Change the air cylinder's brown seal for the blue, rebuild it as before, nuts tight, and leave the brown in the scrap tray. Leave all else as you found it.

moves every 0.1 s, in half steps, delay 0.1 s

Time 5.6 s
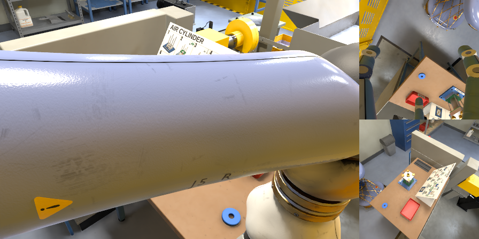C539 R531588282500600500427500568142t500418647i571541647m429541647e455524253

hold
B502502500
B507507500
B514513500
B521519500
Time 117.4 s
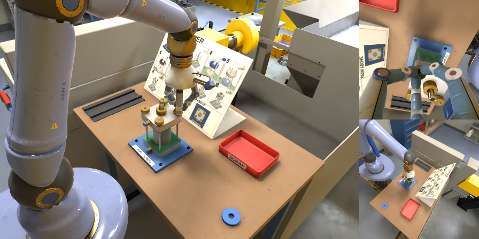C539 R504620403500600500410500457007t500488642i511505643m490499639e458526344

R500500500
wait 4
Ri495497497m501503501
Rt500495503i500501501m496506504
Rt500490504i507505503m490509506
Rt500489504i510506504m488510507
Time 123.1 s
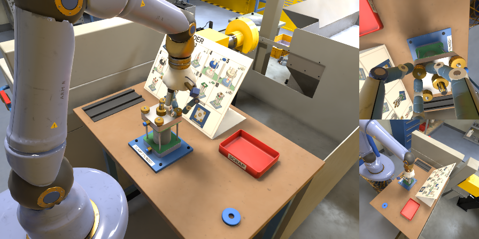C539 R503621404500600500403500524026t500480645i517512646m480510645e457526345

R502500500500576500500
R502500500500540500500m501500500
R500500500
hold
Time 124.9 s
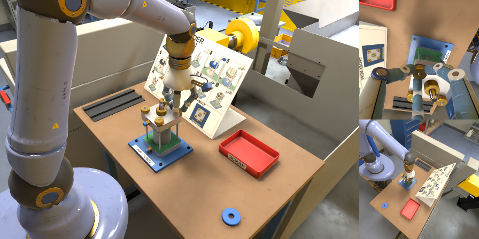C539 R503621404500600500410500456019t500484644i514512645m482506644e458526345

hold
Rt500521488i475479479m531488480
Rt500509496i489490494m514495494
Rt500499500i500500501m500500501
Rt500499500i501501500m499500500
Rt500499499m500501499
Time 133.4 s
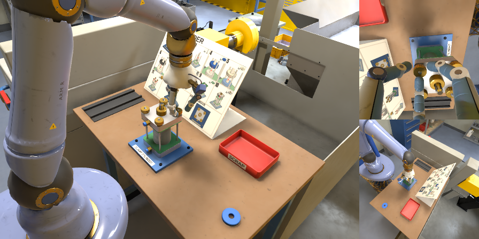C539 R504619403500600501400500508028t500476647i521512647m486510643e457526344

R498516502498592502500m478517508
R498514502498574502500m476516508
R500514502498538500500m482508506
Rm506491498
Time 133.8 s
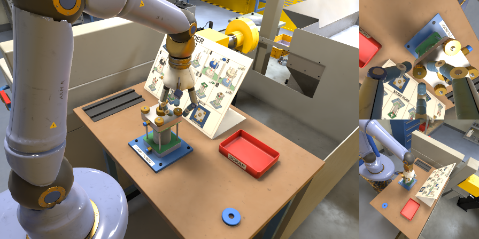C539 R503621404500600500417500556045t500476647i521512647m466526651e457526345

Rm513487496
Rm512489496
Rt500505500i495497500m508493498
Rm506496499
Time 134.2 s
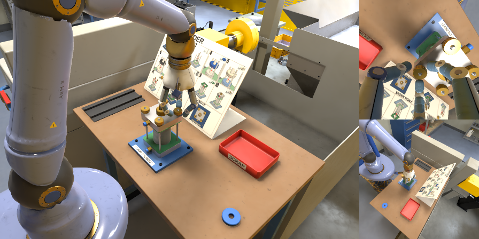C539 R503621403500600500417500556032t500477647i520512647m478513647e457526345

Rt500502500i498499500m503498500
Rt500507497i490494495m511494495
R500500500500482500500t500501500i498499499m503498499
R500498500500446500500
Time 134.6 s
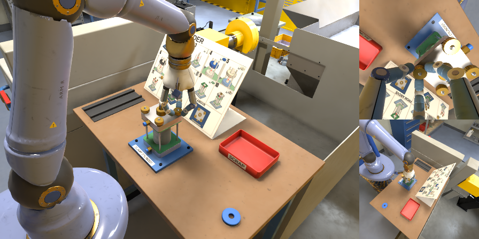C539 R503621404500600500414500551023t500482646i517510646m482510646e457526345

R500498500500418500500t500505498i492495496m509496496
R500500500500408500500t500511495i485491492m516492492
R500500498500408500500t500511495i485491492m517492492
R500500498500408500500t500509496i487492494m515494493
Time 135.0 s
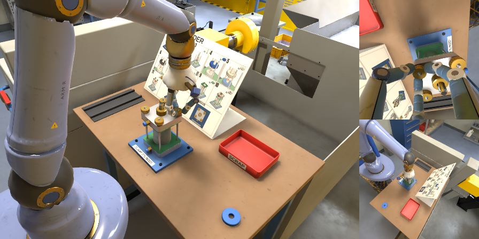C539 R503621404500600500401500488021t500483646i515509646m482508646e458526344

R500500498500428500500t500508496i488493494
R500500498500464500500i490493495m514496494
Rt500507497i491494495
Rm513497494
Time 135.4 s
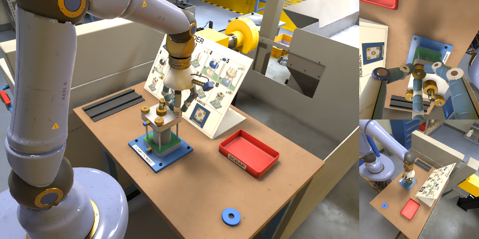C539 R503621404500600500410500456021t500483646i515509646m481508646e458526344

Rm514497494
Rt500504498i495497497m508498497
Rt500501500i499500500m501500500
Rt500499500i501500500m499500500
Rt500499500i501501500m499501500
Rt500498500i502501500m499501500
Rt500498500i502501500m499502500
Ri502501500
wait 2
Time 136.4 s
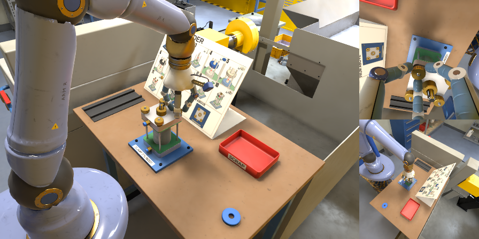C539 R503621404500600500410500456028t500479646i518511646m478510647e458526344

Rt500499500i501501500
R500498500500516500500t500498500i502501500m501501500
R500500500500554500500t500498500i502501501
R500500500500582500500m501501500
R500500500500592500500t500499500
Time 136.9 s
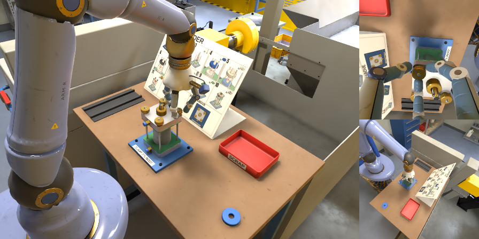C539 R503621403500600500400500490031t500477646i520512647m479511647e458526344

R500500502500594500500m500501500
R502498502500590500500
R502498500500572500500
R500498500500536500500
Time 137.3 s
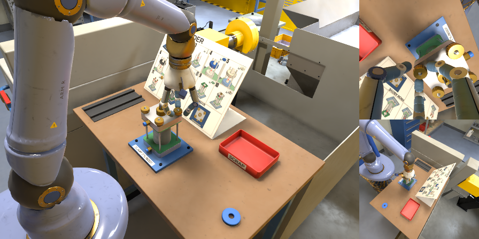C539 R503621404500600500415500552032t500476646i520512647m479512647e457526345

hold
hold
Rt500501500i498498500m502499500
Rt500504500i496497500m504498500
Rm504498500
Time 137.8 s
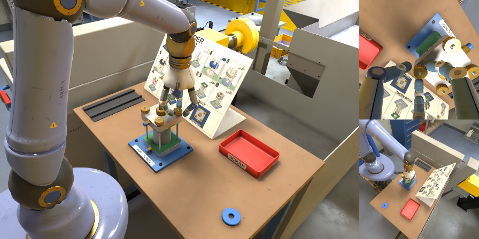C539 R503621404500600500417500556029t500478646i519511647m480511647e457526345

Rt500503499i495497498m505497498
Rt500511495i483490490m516491491
Rt500519489i473484481m526485482
Rt500519489i471484480m528484481
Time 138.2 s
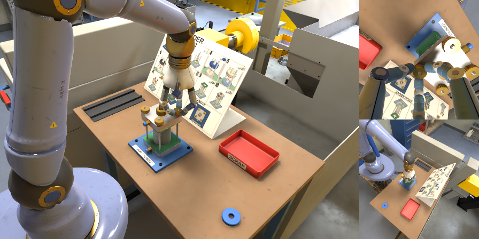C539 R503621404500600500417500556021t500483644i517509646m483509645e457526345

Rt500520489i470484479m529484480
R502498498500496500500t500521488i468482476m531482477
R502498498500466500500t500522487i468482475m532482476
R502498500500430500500i469482476
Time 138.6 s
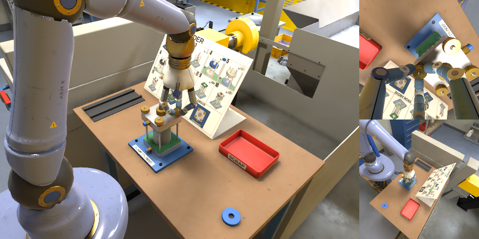C539 R503621404500600500412500547020t500483644i515509645m483509645e457526345

R502498500500410500500t500521487m531482476
R502496498500404500500
R502496498500406500500
R502498498500414500500
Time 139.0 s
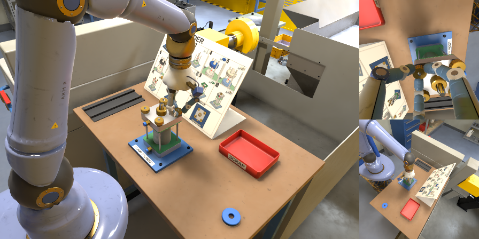C539 R503621404500600500402500479020t500484644i515509645m483509645e458526345

R500498498500444500500t500522487m533482475
hold
hold
hold
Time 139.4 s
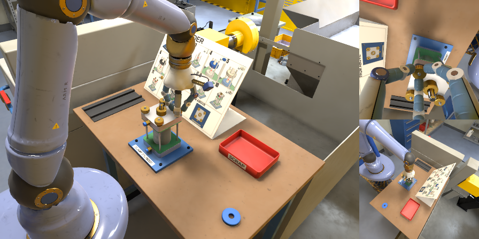C539 R503621404500600500410500456020t500483644i515509645m483509646e459526344

Rt500513494i482489489m520489489
Rt500501499i498499499m502499499
Rt500499500i501500500m499500500
R502498498t500499500i501501500m499501500
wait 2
R500500500500516500500
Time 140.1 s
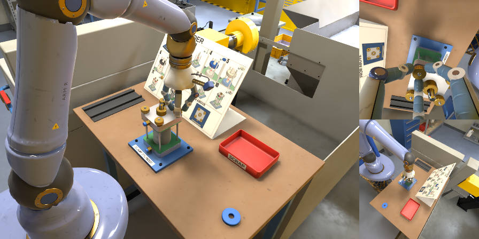C539 R504621404500600500410500456025t500481645i517510646m479511646e458526344

R498500500500552500500m502499499
R498500500500582500500m503499499
R500500500500594500500
R500500500500594500500m502499499
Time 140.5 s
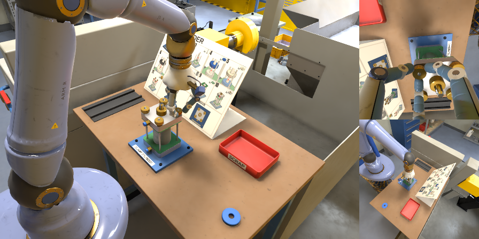C539 R503621404500600500400500508025t500481645i517510646m481511646e458526345

R500500500500592500500t500500499
R500500498500572500500
R500500498500534500500i499500499m501498499
Rt500501500
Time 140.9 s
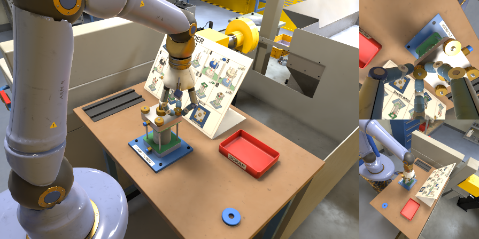C539 R503621403500600500417500556025t500481644i518510646m481511646e457526345

Ri498500499
R502500500500500500500m502498499
Rt500499503i502501501m498501501
Rt500507498i486492494m514492494
Rt500519490i472484481m528484482
Rt500522486i468482476m532482477
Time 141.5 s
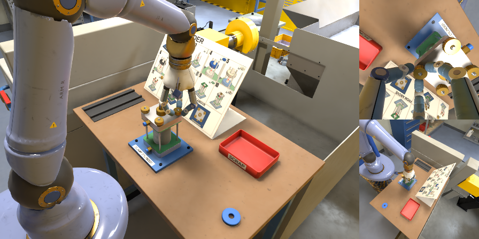C539 R503621404500600500417500556021t500483645i517509645m483510645e457526345

R500498500500482500500t500518489i472486480m527485481
R500498500500446500500t500516491i473487482m526486483
R500498500500420500500
R500498500500408500500t500519489i471484479m530486479
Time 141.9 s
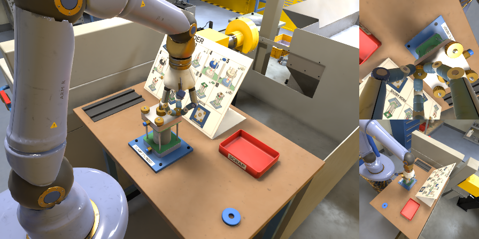C539 R503621404500600500405500532019t500484644i516508645m482507645e457526345

R500498500500406500500t500521486i469483475m533485475
R498498500500408500500t500523485i468482474m535485473
R498498500500428500500t500522486m535485474
R498496500500464500500m536486473
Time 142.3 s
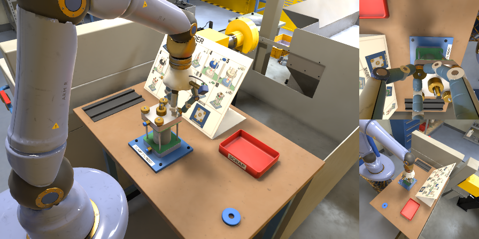C539 R503621404499600500407499464019t500484644i515508644m482507645e459526344

hold
hold
Rt500519489i473485480m529487480
Rt500507496i488494494m513495494
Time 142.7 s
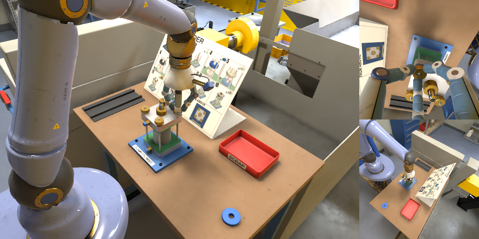C539 R503621404499600500410499456019t500484644i515508645m482507645e459526344

Rt500499500i500501500m500500501
R498498498t500499500i501501500m499501500
R498498498500504500500
R498498500500534500500
R500498500500570500500
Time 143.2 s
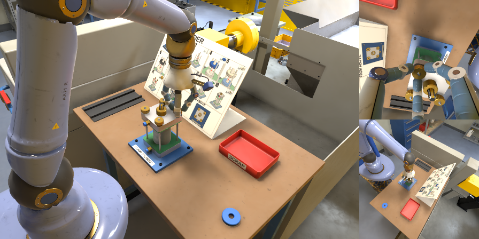C539 R503621404499600500408499460024t500481645i517509645m480508645e458526344

R500500500500590500500t500502499
R500500500500596500500
R500500500500594500500
R500500498500586500500t500502499
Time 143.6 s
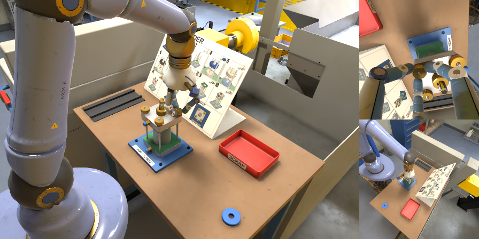C539 R503621404500600500404500526024t500482644i518509645m480509645e457526345

R500498500500554500500i498500499
Rt500502499
R500500500i497500499
R500500500500500500500m501498500
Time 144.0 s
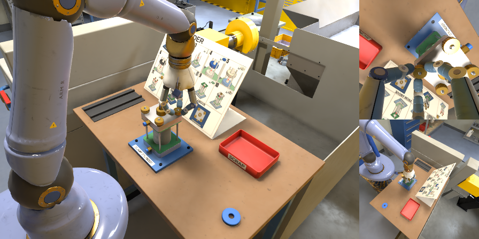C539 R503621404500600500417500556024t500482644i518509645m480509645e457526345

Ri496500499m501498499
Rt500499501m504500499
Rt500510496i483492492m518493492
Rt500520490i472485482m529486482
Rt500523487i469483478m531484478
R500500500500496500500i470484478
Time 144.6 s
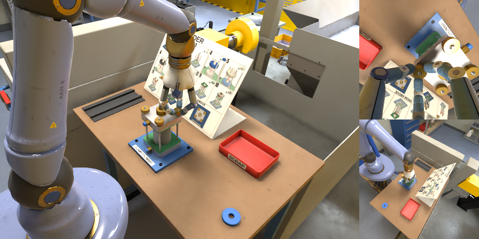C539 R503621404500600500417500556020t500484644i517507644m483508645e457526345

R500502500498466500500t500520487i469486477m530485477
R502506500498430500500t500516489
R502506500500410500500t500517489i469485476m531486477
R502506498500404500500t500518488i468485474m532486476
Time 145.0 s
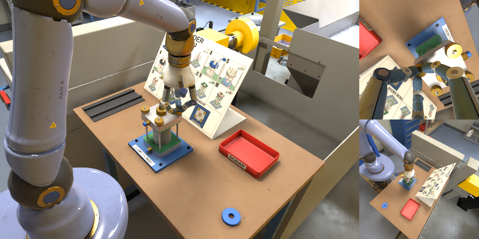C539 R503620404500600500403500524013t500489641i515505644m484505643e457526344

R502506500498406500500m532485475
R502506500498414500500
R502506500500444500500
Ri469485475m532486476
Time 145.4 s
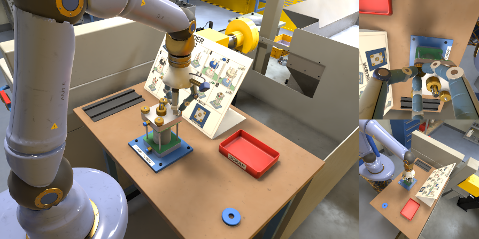C539 R503620404500600500408500460013t500489641i515506644m484505643e458526344

R502506498498496500500t500517489
Ri470485476m531487477
R502500500500500500500
hold
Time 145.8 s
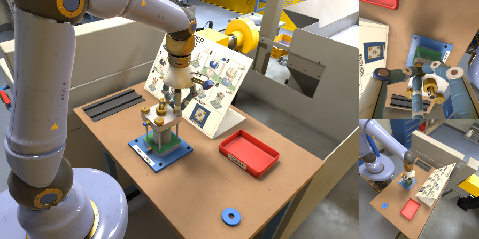C539 R503620404500600500410500456013t500489641i515506644m484505643e458526344

hold
hold
R500500500500500500500
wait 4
Rt500514491i472487479m528488480
Rt500504498i484494491m516494492
Rt500492504i500503501m501503501
Rt500487505i506506503m495507503
Rt500485505i507508503m494508503
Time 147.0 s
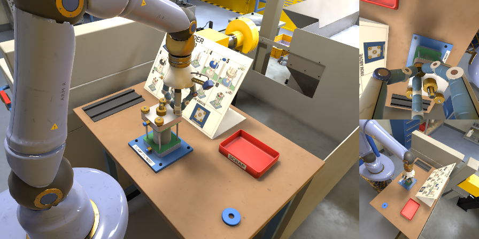C539 R503619404500600501410500456015t500487643i515506644m484505644e458526344

Rt500489503i507507503m494508503
Rt500497501i503503501m497504501
Rt500501500i501500500m500501500
R500502500498520500500i499499500m501499500
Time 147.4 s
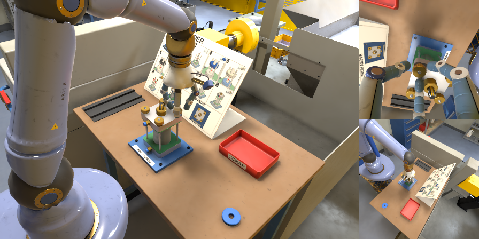C539 R503620404500600501410500456035t500474647i522513647m478513647e458526344

R502504500498556500500
R502504500500582500500t500501500i499499500
R500504500500594500500
R498502500500594500500
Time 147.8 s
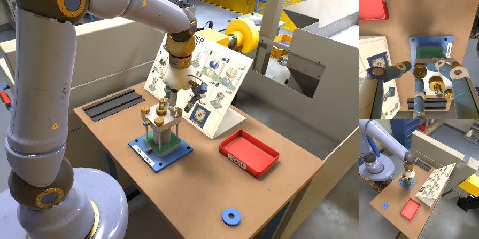C539 R503621404500600500400500501032t500476647i521512647m479512647e458526345

R500500500500590500500
R500498498500568500500
R500498498500532500500
R500500500500508500500
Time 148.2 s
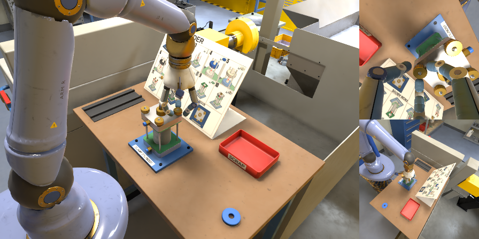C539 R503621404500600500417500555032t500476647i521512647m479512647e457526345

R500500500
hold
Rt500505500i496498500m504497500
Rt500510496i487492494m512492494
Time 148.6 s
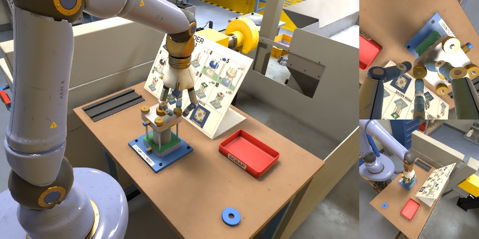C539 R503621404500600500417500556030t500477647i520512647m480512647e457526345

Rt500502500i498499500m502499500
Rt500506498i492495496m508495496
R500498500500480500500t500513494i482490490m518490490
R500500500500442500500t500521488i472485481m528484481
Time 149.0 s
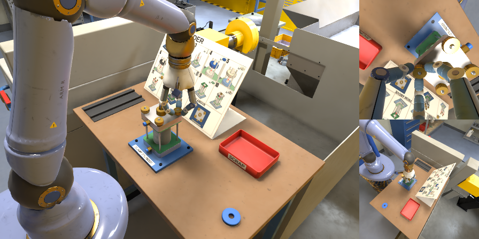C539 R503621404500600500414500551021t500482646i516509646m483509646e457526345

R500498500500416500500t500518490i476486484m525487484
R500498500500406500500t500516492i478487486m523488486
R500498498500406500500i479488487
R500498498500410500500t500515492
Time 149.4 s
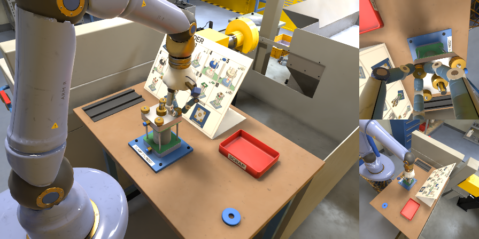C539 R503621404500600500401500486020t500483645i516509646m483509646e458526344

R500498498500432500500m523489487
R500498498500468500500
hold
hold
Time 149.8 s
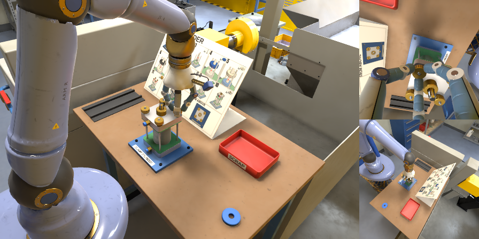C539 R503621404500600500410500456020t500483645i515509646m483509646e458526344

R500498498500500500500t500511495i485491492m518492491
Rt500504499i495497498m506497498
Rt500499500i501500500m499500500
Ri501501500
Rt500499499i501501499m499501499
Rt500499499i501501499
hold
Rt500499500i501500500
R498498500500506500500
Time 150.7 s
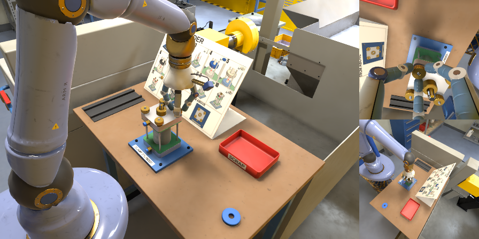C539 R503621404500600500410500456026t500480645i517511645m480510646e458526344

R500498500500538500500
R500500500500574500500
R500500500500590500500
R500500500500594500500i501501500
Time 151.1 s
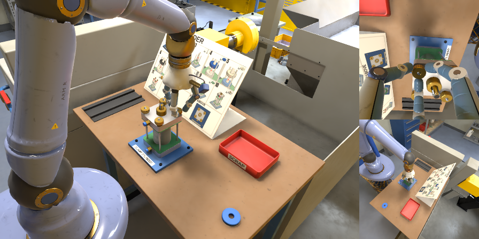C539 R503621404500600500400500492026t500479645i518510645m480511646e458526344

R500500500500594500500t500498501i502501501m500501501
R500500500500584500500
R500500500500550500500
hold
